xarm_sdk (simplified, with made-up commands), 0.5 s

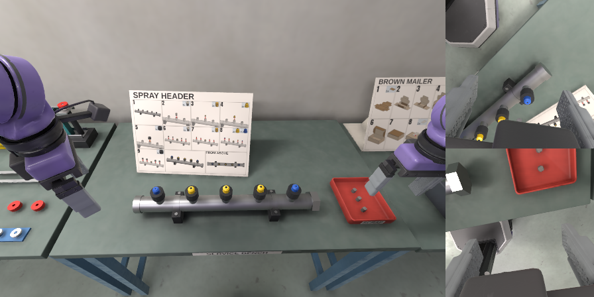R 393 -396 222, 0 0 -100, 0 -100 0, 94. L 346 264 292, 0 0 -100, 81 59 0, 94. Base. Head 0 46. Camera 131 0 621, 70 0 -72, 0 -100 0
right.set_servo_cartesian([393.4, -395.9, 221.7, 180.0, 0.2, 0.0])
right.set_gripper_position(850)
left.set_servo_cartesian([346.1, 264.4, 291.8, -180.0, 0.2, 125.9])
left.set_gripper_position(850)
base.move(0.0, 0.0, 0.0)
head.move(0.0, 45.7)

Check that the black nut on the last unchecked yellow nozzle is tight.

finish()
